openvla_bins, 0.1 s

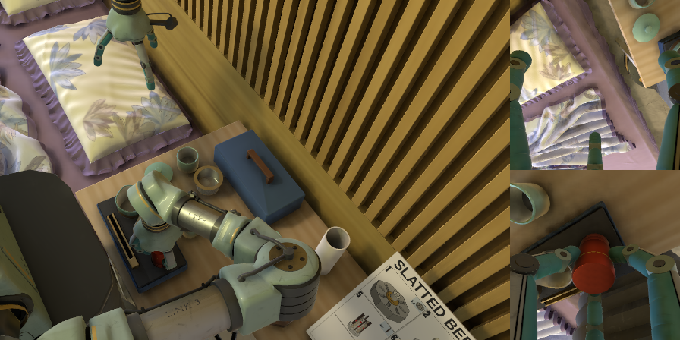R -207 177 945, -14 55 82, -47 70 -54, 37, tips 0 -27 145, 22 13 146, -23 13 146. L -283 -253 1007, -13 56 82, 57 72 -40, 142, tips 0 82 147, 71 -41 147, -71 -41 147. Camera 1741, 13 -56 -82

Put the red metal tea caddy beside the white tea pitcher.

128 129 131 128 128 128 40 128 128 128 128 128 128 128 128 128 128 128 128 128 128 128 255 128 128 128 128 128 128 128 128 128
